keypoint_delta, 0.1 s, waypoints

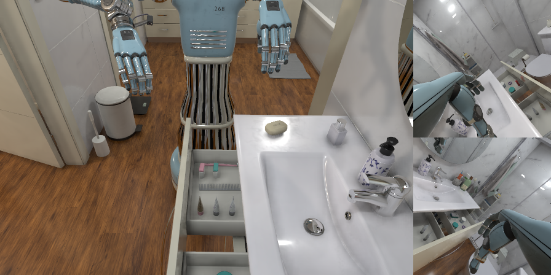R -187 378 690, -3 100 -7, 40 -5 -92, 71, tips 16 42 128, 25 129 127, 6 130 127, -11 130 122, -27 133 106. L 165 313 729, 0 100 0, 1 0 100, 108, tips 16 -23 126, 25 -155 127, 6 -155 127, -11 -156 122, -28 -156 103. Camera 1404, 0 64 77, 100 -1 0

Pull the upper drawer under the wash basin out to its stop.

R515526498493500477511496503t500504500i500498500m500498500r500498500l500498500 L500501499
